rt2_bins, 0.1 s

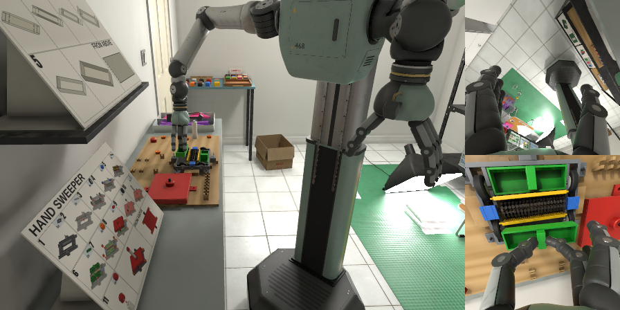R 303 -497 902, 14 15 -98, 68 70 20, 9, tips 0 -15 145, 23 78 145, 0 11 146, -23 78 145. L 455 359 1159, 0 0 -100, 0 -100 0, 126, tips 0 76 145, 23 -74 147, 0 -74 147, -23 -74 147. Base. Camera 1032 502 1400, -66 -63 -41, -69 72 0

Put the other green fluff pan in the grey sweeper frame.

0 128 128 127 128 128 128 255 128 128 128 128 128 128 128 128 128 128 128 128 128 128 128 128 128 128 0 128 128 128 128 128 128 128 128 128 128 128 128 128 128 128
